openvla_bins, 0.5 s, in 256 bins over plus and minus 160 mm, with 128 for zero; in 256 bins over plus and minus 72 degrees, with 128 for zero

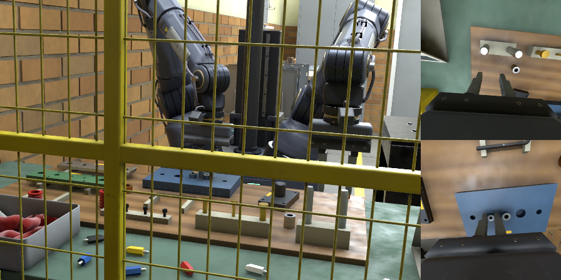R -8 78 1256, -4 98 20, -96 -9 25, 14. L 232 86 987, -4 98 20, -97 -9 24, 38. Base. Camera 376, 4 -98 -20

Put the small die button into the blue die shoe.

128 128 128 128 128 127 57 128 128 128 128 128 128 89 128 128 128
